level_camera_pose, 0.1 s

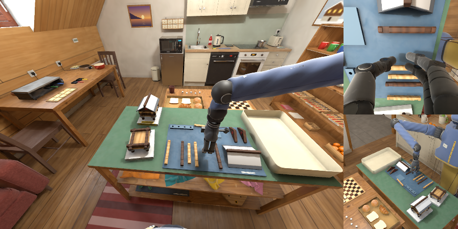R 189 582 392, -1 100 1, -15 0 -99, 23, tips 0 -23 177, 15 22 178, -15 22 178. Base. Camera 1479, -2 65 76, 100 2 0
R547645348499600501485500401023t500500500i500500500m500500500 B500500500

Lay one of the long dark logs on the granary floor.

R557648345500600501483501401023m500500499
